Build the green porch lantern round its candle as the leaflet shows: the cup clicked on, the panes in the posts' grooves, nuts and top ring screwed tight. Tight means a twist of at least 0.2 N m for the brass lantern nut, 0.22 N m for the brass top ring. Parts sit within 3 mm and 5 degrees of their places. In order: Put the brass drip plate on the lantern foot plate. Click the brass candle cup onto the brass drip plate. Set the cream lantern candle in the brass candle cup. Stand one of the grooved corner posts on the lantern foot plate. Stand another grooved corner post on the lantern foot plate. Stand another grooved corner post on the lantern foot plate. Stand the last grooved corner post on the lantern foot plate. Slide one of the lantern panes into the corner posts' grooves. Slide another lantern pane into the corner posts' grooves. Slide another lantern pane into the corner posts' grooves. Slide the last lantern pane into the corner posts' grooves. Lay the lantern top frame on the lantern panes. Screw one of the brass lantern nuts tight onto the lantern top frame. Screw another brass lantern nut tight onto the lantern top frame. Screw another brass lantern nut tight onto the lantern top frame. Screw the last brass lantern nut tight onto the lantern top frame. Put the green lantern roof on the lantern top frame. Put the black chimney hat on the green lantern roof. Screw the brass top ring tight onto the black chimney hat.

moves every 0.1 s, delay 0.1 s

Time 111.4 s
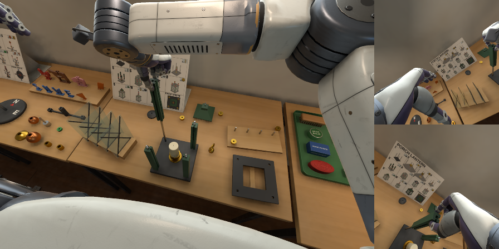C555 R474583345501600498528501596008t516530624i516561625m507545563r490543556l478541551e549529305 L400547335500600500476500403096t515512623i521394624m504394625r487393622l472396602e364564272 E514555

hold
R500510499
R500520499e502518504
R500531499e503529506
R500538499500499501500e504536506
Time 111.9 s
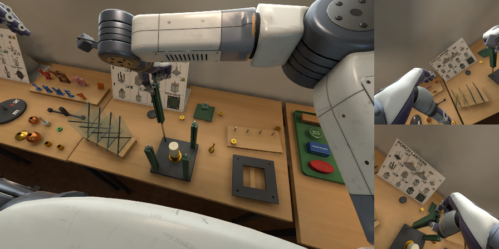C555 R474588345501600498528501596008t516530624i516561625m507545563r490543556l478541551e549532306 L400547335500600500476500403096t515512623i521394624m504394625r487393622l472396602e364563272 E514555

R500543498e504543505
R501544498500499500500e502547504
R501543498e502545501
R500542499e501545498
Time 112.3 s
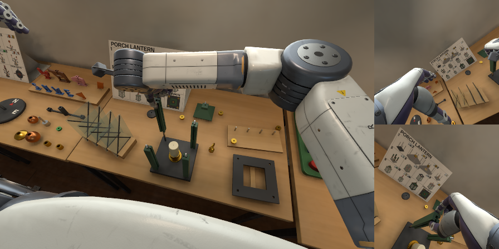C555 R474608344500600498526502597008t516530624i516561625m507545563r490543556l478541551e551553308 L400547335500600500476500403096t515512623i521394624m504394625r487393622l472396602e364563272 E514555

R500543499e501548495
R500541500e499546493
R500532500e499534493
R500521500e499522495
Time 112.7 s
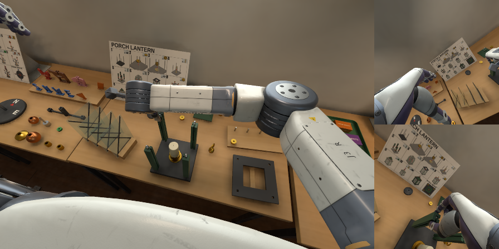C555 R475623344500600498526502596008t516530624i516561625m507545563r490543556l478541551e550567306 L400547335500600500476500403096t515512623i521394624m504394625r487393622l472396602e364563272 E514555

R500511499
R500505500
R500502500
hold
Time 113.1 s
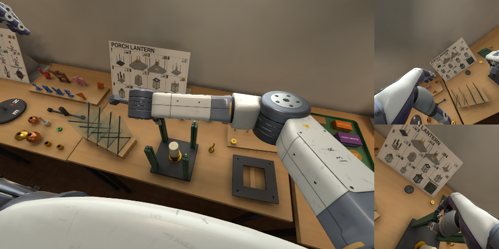C555 R474627344500600499526501597008t516530624i516561625m507545563r490543556l478541551e550573305 L400546335500600500476500403096t515512623i521394624m504394625r487393622l472396602e364563272 E514555

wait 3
Li501500500r500508501l500501501
Li502500500m501500500r500538496l502520507
Lm502500500r502563471l505552498
Li502500500r502554450l507563471
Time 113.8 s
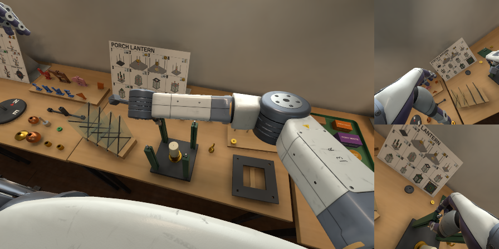C555 R474627344500600499526501597008t516530624i516561625m507545563r490543556l478541551e550573305 L400547335500600500476500403096t515512623i522395624m505394625r487418621l473408607e364563272 E514555

Lr502527451l505542452
Lr501505472
Lr501500491l500500482
hold
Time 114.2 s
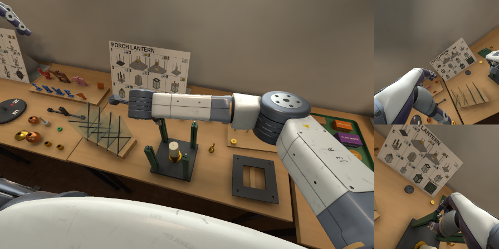C555 R475627344500600499526501597008t516530624i516561625m507545563r490543556l478541551e550573305 L400547335500600500476500403096t515512623i524395624m506394625r490460567l478462562e364563272 E514555

Rt501508498i501491498 L500506501500504500500t500489501i500515501m500512500r500500499l501499498
Rt500501500i500499500 L501516503501512500500t500488501
R500498500t500498500i500502500 L501525505502517499500t500487501i500513500m500512500
R499491500t500496500i500504500 L500527506502519499500t500488500i500510500m500512500
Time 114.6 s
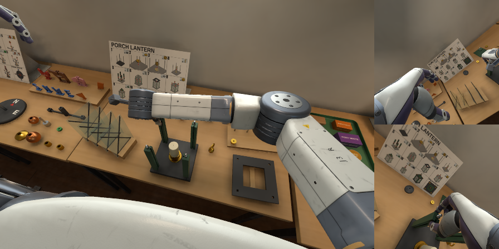C555 R474626344500600498526501597010t516528624i516562626m507545563r490543556l478541551e550573305 L400552336500600501462501407078t515500624i524410625m506406625r490460566l479461560e365569271 E514555

R499480500t500491500i500510500m500500502r500499502l500499501 L500527506501519499500t500487500i500512500m500512500
R500466500i499510500m500501504r500498504l500499504 L501527505501520499500t500488500i500512500m500512500
R512465497t499496500i499507499m500498507r500499503l500499503 L501527505502520499500t500489500i500512500m500512500
R531476491t499500500m499498508r500499506l501499505 L501527505502520499500t500490500i500512500m500512500
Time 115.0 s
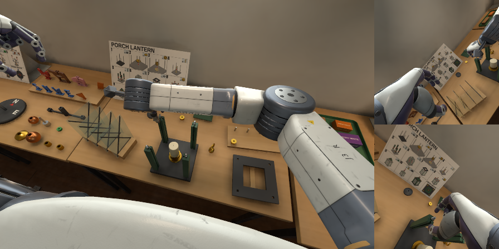C555 R476615343500600499526501597023t516520624i515572626m507545567r490541559l478540554e552568306 L400563339502600503438504422049t515486624i524424626m506421625r490460566l479461560e368578270 E514555

R548487486m499499507e547491500 L501527505501519499500t500491500i500511500m500512500
R555490484r500499505l500500503e556481498 L502527506501519499500t500491500i500506500m500507500
R556490483r500500502l500500502e556480494 L502526506501519499500t500492500i500503500m500505500
R555489483m500500501r500500502e555487489 L501526505501519498500t500496500m500504500
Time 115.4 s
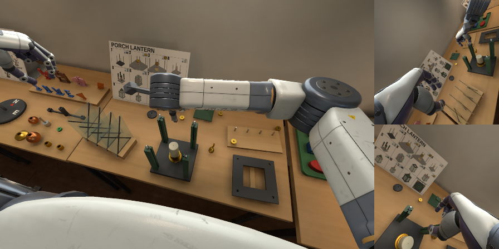C555 R494611338500600499526501597022t515521624i515573625m506544573r490540565l478540558e567565305 L401573341505600504421506439029t515476625i524434626m506431625r490460566l479461560e369583269 E514555

R554490483e554493484 L500527505501519498500t500500499i500501500m500501500
R554490483l501500501e553493480 L500527505501519499500t500495499i499503499m500503499r500500499l500500499
R555490483e553492475 L501527506501520499500t500500499i500501500m500501500l500501500e499497501
R555490483e552493471 L501526505501519499500t500496499i500502499m500503499l500500499e495489500
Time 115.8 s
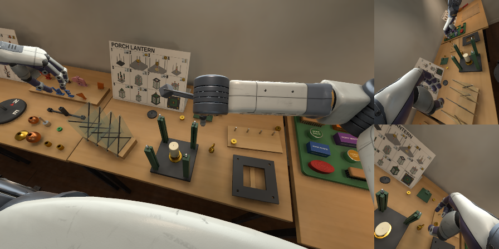C555 R516606331500600499526501597022t515521624i515573625m506543574r490540566l479539559e591560299 L401585343508600503407509463022t515472624i523436625m506435625r490460566l479461559e370585270 E514555

R554490482500500499500e551493466 L501526505500519498500t501493499i500503499m500504499r500500497l500500498e493484500
R554490482e551491461 L500527505500519498500t501489498i499505499m500505498l501500497
R554489483 L500527506500519498500t501492498r500500497l501500497
R555490483 L501527506500520499500t499506502i500496501m501496501r500500502l500500502
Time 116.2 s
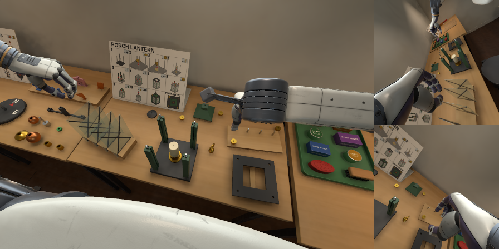C555 R539602323500600500526500597022t515521624i515573625m506543574r490540566l479540559e612557286 L402596345511599501401511490010t516464622i523440624m506439624r490460563l479461557e368580271 E514555

R554491482 L502526506500520499500r500500502l500500502e501488515
R554490482500500500500 L501526506501519499500i501495501e501486517
R553490482 L500527506500519498500r500500501l500500501e506496519
R553490482 L500528505500519498500t500501500e510504523
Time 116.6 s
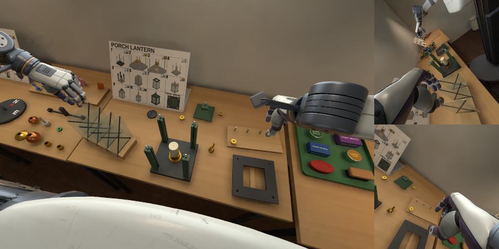C555 R561598316500600499526501597022t515521624i515573625m506543574r490540566l479540559e630554262 L402607347513599498402513518021t515471625i524435625m507435625r490460565l479461559e369576277 E514555

R554490482 L501528505499518498500e512508522
R554490483 L501527504499516499500e512508519
R555489482 L501521503500512500500e509506515
R553490481 L500510501500506500500e504501507
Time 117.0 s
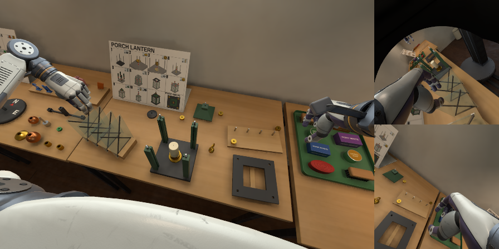C555 R587593307500600499526501597022t515521624i515573625m506543574r490540566l479540559e640551225 L402619349515599493411516543022t515472624i524435625m507435625r490460566l478461559e374578287 E514555

R554490481 Le501500502
R554490481
R553490482
R552491482
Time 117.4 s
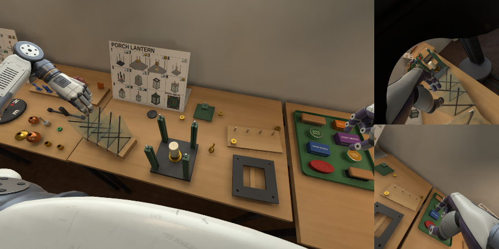C555 R606589300500600499526501597022t515521624i515573625m506543574r490540566l479540559e638550206 L402620349515599493412516544022t515472624i524435625m507435625r490460566l478461559e374578288 E514555

R541493486501500500500
R521497492
hold
L500500501
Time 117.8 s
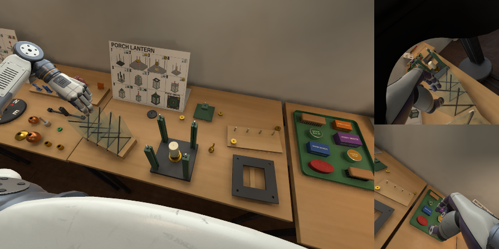C555 R620587296500600500526500597022t515521624i515573625m506543574r490540566l479540559e634549192 L402620349514599493412516544022t515472624i524435625m507435625r490460566l478461559e374578288 E514555

hold
hold
hold
L501518500e500499500
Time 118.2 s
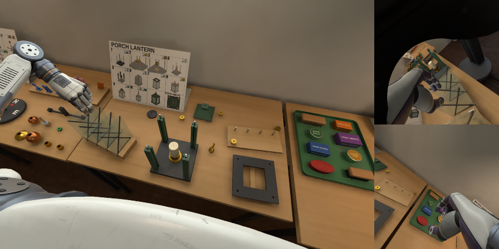C555 R620587296500600500526500597022t515521624i515573625m506543574r490540566l479540559e634549192 L402620349514599493412516544022t515472624i524435625m507435625r490460566l478461559e374578287 E514555

L501535500500501500500e502503501
L501537500e505510502
L500527501e505510501
L500516500
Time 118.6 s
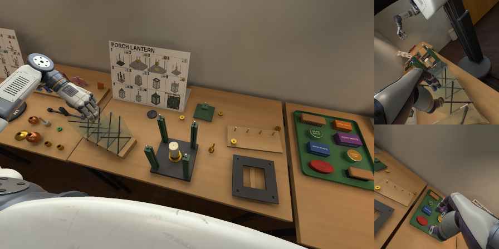C555 R620587296500600500526500597022t515521624i515573625m506543574r490540566l479540559e634549192 L403633349515599492412516545022t515472624i524435625m507435625r490460566l478461559e376581288 E514555

L500508500
hold
L500502500
Lr500499501
